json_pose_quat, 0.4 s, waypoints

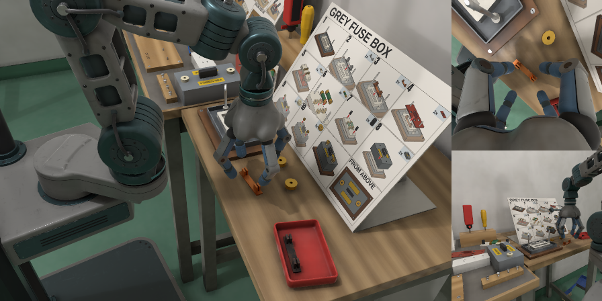R 378 -219 59, 0 0 -100, -5 -100 0, 71, tips 0 -45 157, 45 0 157, 0 45 157, -45 0 157. Base. Camera 29 -737 633, 37 66 -65, 87 -49 0
{"arm": {"position": [0.378, -0.219, 0.059], "rotation": [0.002, 1.000, -0.023, 0.001], "gripper": 0.071, "thumb": [0.000, -0.045, 0.157], "index": [0.045, 0.000, 0.157], "middle": [0.000, 0.045, 0.157], "ring": [-0.045, 0.000, 0.157]}, "base": [0.000, 0.000, 0.000]}

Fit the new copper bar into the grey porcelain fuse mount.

{"arm": {"position": [0.378, -0.215, 0.024], "rotation": [0.003, 0.999, -0.024, 0.045]}}
